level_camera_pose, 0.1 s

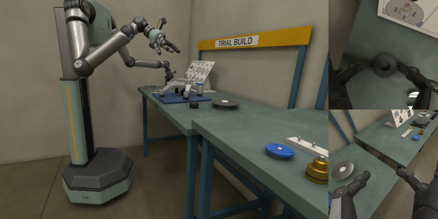R 46 -26 933, 74 54 -40, -48 1 -88, 54, tips 0 -37 145, 23 102 129, 0 35 146, -23 102 130. L 91 297 1922, 31 92 23, 56 2 -83, 57, tips 0 38 136, 23 -102 129, 0 -36 137, -23 -98 133. Base. Camera 1088, 0 28 96, 100 -1 0
R511494483574554460452501412054t500500500i500500500m500500500r500500500 L523574730531592523556502417057t500500500i500500500m500500500r500500500 B500500500

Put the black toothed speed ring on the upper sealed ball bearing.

Rr500500501 L523576730531592523556502417057r500496496
